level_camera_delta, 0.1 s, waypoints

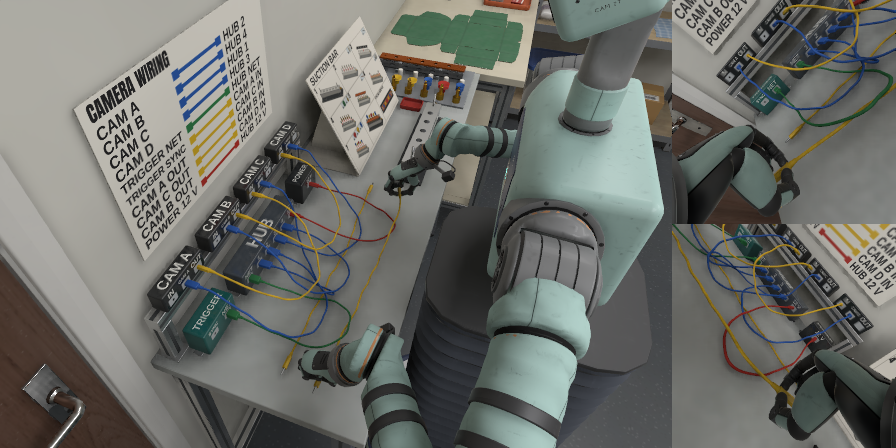R 163 786 861, 0 100 0, -100 0 8, 0, tips 14 31 89, 16 47 91, 6 37 53. L -27 786 370, 0 100 0, 94 0 -34, 0, tips 15 -31 89, 16 -46 91, 5 -37 53. Base. Camera 829, 0 72 70, 100 0 0

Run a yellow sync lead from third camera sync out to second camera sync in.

R500500500502499500500t503516490i503483488m500500500 L499499500499501501501t502484490i504517488m500499499 B500500500
